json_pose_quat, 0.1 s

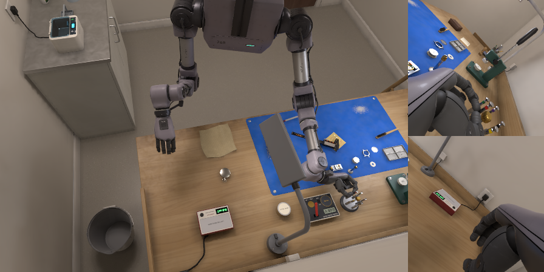R 484 -225 171, 26 0 -97, 91 34 24, 30, tips 15 24 124, 22 69 125, 5 69 125, -13 70 122, -33 71 109. L 555 575 73, 70 69 -20, 71 -67 19, 0, tips 15 -38 108, 21 -52 109, 5 -45 63, -12 -43 55, -28 -40 51. Base. Camera 965 -44 1178, -48 -4 -88, -13 99 2
{"right": {"position": [0.484, -0.225, 0.171], "rotation": [0.106, 0.568, 0.813, 0.075], "gripper": 0.030, "thumb": [0.015, 0.024, 0.124], "index": [0.022, 0.069, 0.125], "middle": [0.005, 0.069, 0.125], "ring": [-0.013, 0.070, 0.122], "little": [-0.033, 0.071, 0.109]}, "left": {"position": [0.555, 0.575, 0.073], "rotation": [0.181, -0.686, -0.362, -0.605], "gripper": 0.000, "thumb": [0.015, -0.038, 0.108], "index": [0.021, -0.052, 0.109], "middle": [0.005, -0.045, 0.063], "ring": [-0.012, -0.043, 0.055], "little": [-0.028, -0.040, 0.051]}, "base": [0.000, 0.000, 0.000]}

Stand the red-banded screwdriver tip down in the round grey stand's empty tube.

{"right": {"index": [0.023, 0.069, 0.126]}, "left": {"thumb": [0.015, -0.037, 0.108], "index": [0.021, -0.053, 0.109]}}
